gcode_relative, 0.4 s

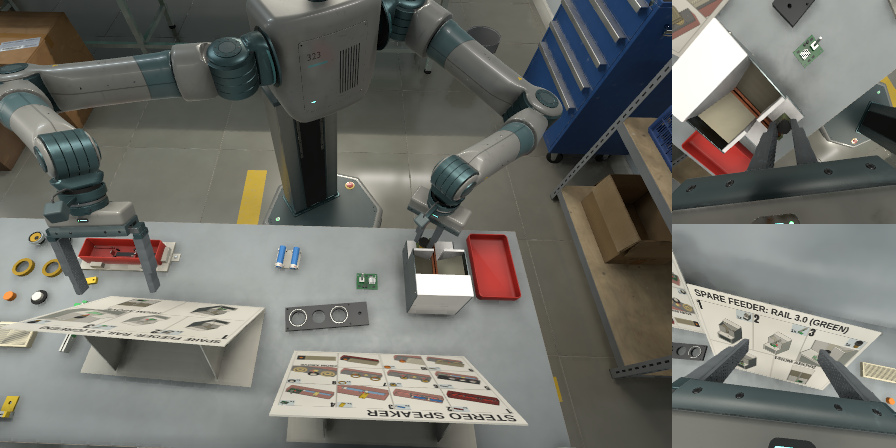R 400 -639 276, 47 -25 -85, -47 -88 0, 128. L 562 19 111, 0 -1 -100, -90 -43 0, 25. Base. Camera 823 -392 919, -45 25 -86, 50 87 0

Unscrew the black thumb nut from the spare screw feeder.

T2 G91 G1 X-0.1 Y-1.0 Z0.0 A0.1 B0.1 C42.6 S22.4
